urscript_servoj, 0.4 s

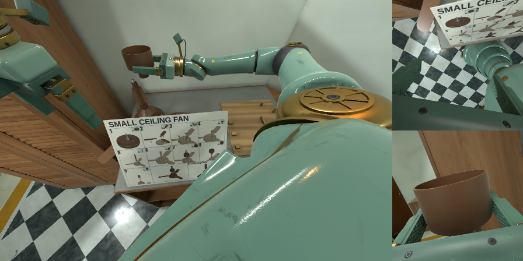R joints 72 70 -83 102 -132 -28 -129, 570 -246 1158, 67 73 12, 74 -66 -10, 90. L joints 120 12 -89 92 153 -116 58, 404 -4 1208, 0 0 -100, -89 -46 0, 110. Torso joints 370. Base. Head -46 54. Camera 105 -52 1396, 40 -42 -81, -72 -70 0
servoj([1.2631, 1.2244, -1.4405, 1.7822, -2.3123, -0.4864, -2.2506]) # right
rq_move(45) # right
servoj([2.1004, 0.2022, -1.5567, 1.6117, 2.6757, -2.0283, 1.0089]) # left
rq_move(0) # left
set_torso([0.370])
set_base([0.000, 0.000, 0.0000])
set_head([-0.8002, 0.9503])

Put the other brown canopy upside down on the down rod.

servoj([1.4303, 1.0239, -1.6054, 1.5234, -2.4273, -0.6376, -2.1007]) # right
rq_move(69) # right
servoj([2.1084, 0.2017, -1.5552, 1.6105, 2.6842, -2.0315, 1.0111]) # left
set_torso([0.367])
set_base([0.000, 0.000, 0.0001])
